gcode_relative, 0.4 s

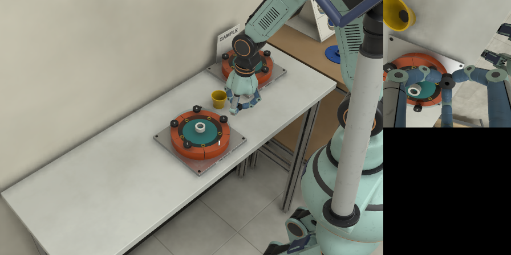R 330 37 945, 3 4 -100, -96 28 -2, 20, tips 0 -18 132, 16 8 131, -16 9 132. Base. Camera -186 945 1932, 42 -55 -72, -79 -61 1

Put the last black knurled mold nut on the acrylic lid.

G91 G1 X-8.1 Y70.3 Z-12.1 A0.1 B-0.1 C10.6 S6.0
